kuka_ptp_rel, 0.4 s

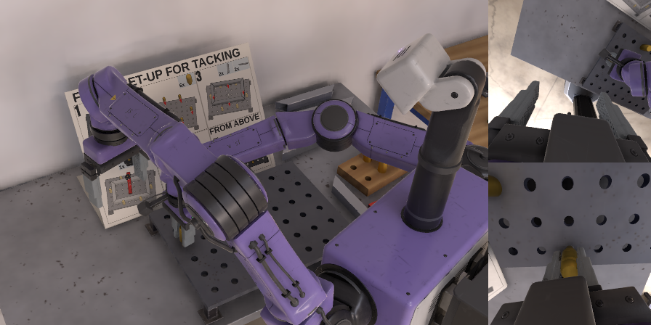R joints 97 -14 60 49 92 85 -50, 543 102 81, 0 0 -100, -99 13 0, 24. L joints 161 18 13 85 8 -96 40, 518 275 376, 0 0 -100, 0 -100 0, 94. Torso joints 746. Base. Camera -244 767 1226, 50 -55 -66, -72 -69 3

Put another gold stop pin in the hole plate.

R: PTP_REL {A1 -1.34, A2 -0.49, A3 -0.38, A4 -1.08, A5 -0.27, A6 -0.71, A7 -0.02}
R: GRIP(0.4)
